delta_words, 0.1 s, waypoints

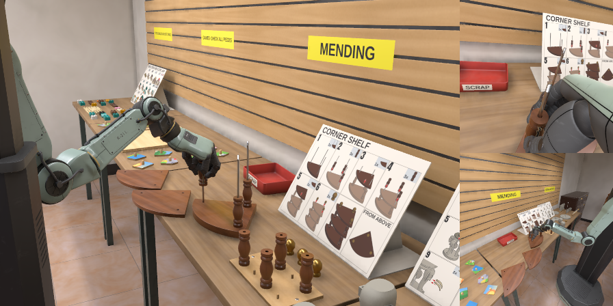R -86 446 1300, 7 92 40, 98 0 -17, 18, tips 20 38 148, 31 74 150, 8 75 149, -13 52 67. Base. Camera 576, 0 29 96, 100 0 0

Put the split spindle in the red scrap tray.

R left 1 up 22 tipaway 0 close 15t503520493i498491497m500491496r500500500 B500500501
